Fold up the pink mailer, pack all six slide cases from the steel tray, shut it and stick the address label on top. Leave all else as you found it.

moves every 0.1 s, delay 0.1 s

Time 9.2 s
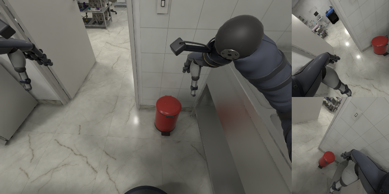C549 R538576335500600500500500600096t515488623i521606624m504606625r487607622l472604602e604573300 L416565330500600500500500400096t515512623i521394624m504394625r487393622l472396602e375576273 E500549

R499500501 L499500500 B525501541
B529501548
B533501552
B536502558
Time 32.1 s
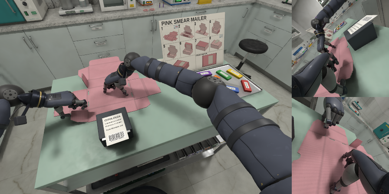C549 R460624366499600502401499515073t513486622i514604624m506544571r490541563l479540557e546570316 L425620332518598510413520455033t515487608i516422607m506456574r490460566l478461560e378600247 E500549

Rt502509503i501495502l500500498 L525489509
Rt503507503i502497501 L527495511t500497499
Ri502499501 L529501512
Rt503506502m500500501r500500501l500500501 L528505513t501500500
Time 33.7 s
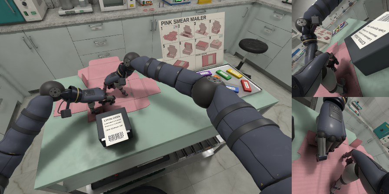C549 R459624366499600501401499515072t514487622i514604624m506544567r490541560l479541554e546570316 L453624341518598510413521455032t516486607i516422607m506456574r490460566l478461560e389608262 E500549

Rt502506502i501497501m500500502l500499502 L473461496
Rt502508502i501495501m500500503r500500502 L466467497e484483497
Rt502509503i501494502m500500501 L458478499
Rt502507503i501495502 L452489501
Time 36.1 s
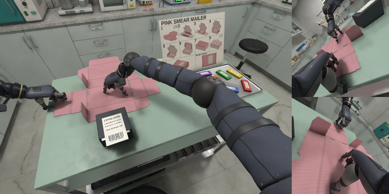C549 R460624366499600501401499515072t514487623i514604624m506544568r490542560l479541554e546570316 L394627348518598510413521455031t516485607i516422607m506456574r490460566l478461560e379597261 E500549

Rm500500499r499500499l500500499 L509505505
Rt502509503i501495502m500500498 L506503504
Rt502508502i501497501 L505501504
Rt502507503i501498501m500500501l501500501 L504495504t501498499
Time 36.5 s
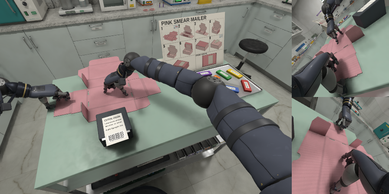C549 R460624366499600502401499515072t513486622i514602625m506544567r490541560l478541554e546570316 L397626349518598510413520455032t515486608i516422607m506456574r490460566l478461560e380597262 E500549

Rt502506502i501499500m500500502r500500502 L505490503
Rm500500503l501499502 L507485504t501496498
Ri501499500r500500502l500499502 L510483506t502496498
Rt501505502i501500500m500500502r500499502l500499502 L514482508
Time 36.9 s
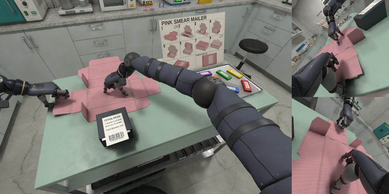C549 R460624366499600501401498515072t514486622i514602625m506544569r490541561l479540555e547570316 L398622349518598510413520455033t515487608i516422607m506456574r490460566l478461560e380596263 E500549

Rm500500502 L518483510t502495498
Rr500500502 L522485510t501495498
Rl500500501 L521490509
Rm500500501 L502502503
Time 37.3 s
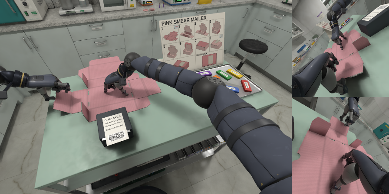C549 R460624366499600502401498515072t513486622i514602625m506544571r490540563l479539557e547570316 L401614351518598510413520455031t517485607i516422607m506456574r490460566l478461560e380594266 E500549

L479513496
Ri501500500 L471521494t499500500
L475524495t499502501
L488529500t499503501
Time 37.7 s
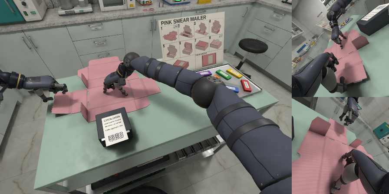C549 R459624365499600501401499515072t514486622i514603624m506544572r490541564l478539558e546570316 L399615350518598510413520455027t517481606i516422607m506456574r490460566l478461560e378594263 E500549

R503517501 L500530504
Rt502504502l501500501 L513518507
Rm500500501 L522502509
L521487509
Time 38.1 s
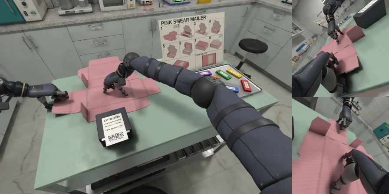C549 R459624365499600501401498515073t513486622i514603624m506544572r490541564l478539558e546570316 L396626349519598510413521455030t516484607i516422607m506456574r490460566l478461560e380597263 E500549

R504517501 L517478508
L514474507
R504517501 L515475507
L518477507
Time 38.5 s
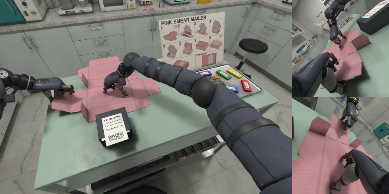C549 R459624366499600501401499515073t513485622i514602625m506544573r490541564l479539559e546570316 L404619352518598510413521455031t516485607i516422607m506456574r490460566l478461560e381596266 E500549

L520480507
L521481508501500498500
L523483508502500496500
L524486508502500494500
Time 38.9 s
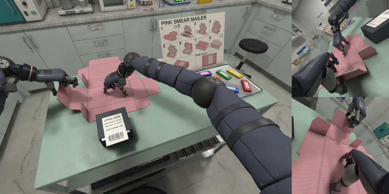C549 R459624366499600501401499515073t513485622i514603624m506544573r490541564l479539559e546570316 L413607354519598511413522455031t515485607i516422607m506456574r490460566l478461560e382595270 E500549

L525488509503500493500t501500500
L526492511503500493500
L528496512503500492500
L528499513503499492500t502499500
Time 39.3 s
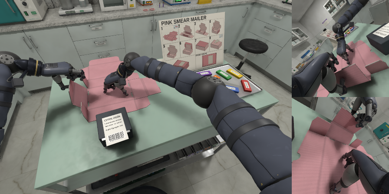C549 R459624366499600502401499515073t513485622i514603624m506544573r490541564l479539559e546570316 L424600357528595515415532457032t515485607i516422607m506456574r490460566l478461560e386597273 E500549

L528502513503499493500t502498499
L527505513502500494500
L523504512501500496500
L506489506499500502500
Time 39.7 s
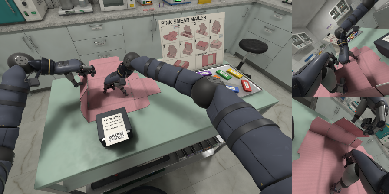C549 R459624366499600501401499515073t513485622i514603624m506544573r490541564l479539559e546570316 L437599361537591519419542459030t517484607i516422607m506456574r490460566l478461560e391601276 E500549

L488472500497500507500t499500500
L478464496495499510500
Rt501506502 L478466496494499510500
Rm500500499l500500499 L487480499496500506500t499501500
